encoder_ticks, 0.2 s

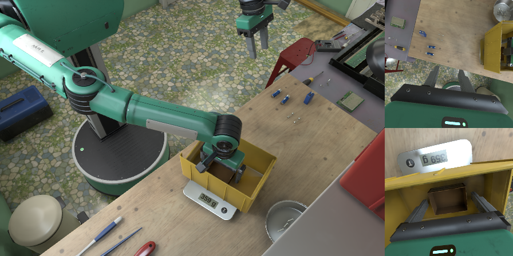R joints 83 -12 -96 26 -88 82 -68, 763 59 47, 0 0 -100, -96 -27 0, 110. L joints 88 59 -72 108 78 -94 51, 615 341 264, 34 3 -94, 9 -100 0, 49. Torso joints 697. Camera 1022 -265 869, -44 36 -82, 65 76 -1
2996,1915,953,2338,1041,2981,1272,110,3055,2725,1232,3275,2937,977,2631,49,697

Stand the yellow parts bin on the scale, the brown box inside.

3015,1928,958,2368,1046,2997,1287,110,3055,2725,1232,3275,2937,977,2631,49,697
